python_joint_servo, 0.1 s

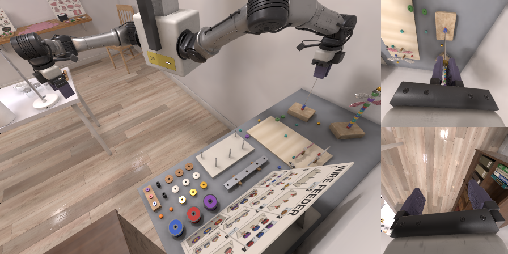R joints 95 21 -72 84 -88 110 -116, 559 -81 1087, 0 0 -100, 0 100 0, 94. L joints 150 50 58 99 63 67 96, -122 717 1027, 3 9 -100, -95 32 1, 12. Torso joints 329. Base. Camera 693 727 1450, -50 -48 -72, -61 79 -10
right.servo_j([1.650, 0.369, -1.250, 1.468, -1.529, 1.926, -2.023])
right.gripper.move(0.094)
left.servo_j([2.611, 0.875, 1.011, 1.726, 1.103, 1.170, 1.672])
left.gripper.move(0.012)
torso.move(0.329)
base.move(0.000, 0.000, 0.000)

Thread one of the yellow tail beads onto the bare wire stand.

left.servo_j([2.665, 0.853, 1.003, 1.818, 1.261, 1.097, 1.520])
left.gripper.move(0.009)
